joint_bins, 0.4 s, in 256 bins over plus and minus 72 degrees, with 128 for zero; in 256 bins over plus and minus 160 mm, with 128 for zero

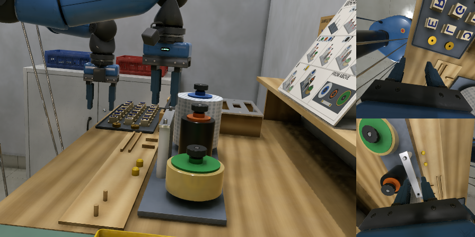R joints -11 5 100 0 -103 -73, 459 -143 167, 1 1 -100, -99 11 -1, 30. L joints -34 -24 111 0 -87 -51, 247 106 83, -1 1 -100, 99 10 -1, 52. Torso joints 843. Base. Camera 525 -860 303, -5 97 -24, 99 7 8

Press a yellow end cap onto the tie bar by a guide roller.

127 119 139 129 129 152 82 128 128 128 128 128 128 141 128 128 128 128
